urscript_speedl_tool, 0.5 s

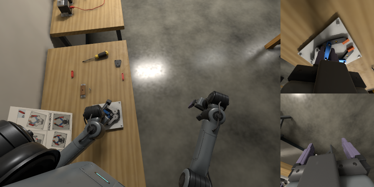R 349 766 171, 0 100 0, 85 0 -53, 94. L -214 800 119, 0 100 0, -75 0 66, 21. Base. Camera 835, 0 94 34, 100 0 0

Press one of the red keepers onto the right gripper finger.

speedl(in_tool([0.000, 0.000, 0.000, 0.00, 0.00, 0.00]), a=5) # right
rq_move(0) # right
speedl(in_tool([-0.022, 0.143, -0.054, -0.01, 0.00, -0.24]), a=5) # left
rq_move(146) # left
set_base([0.000, 0.000, 0.000])
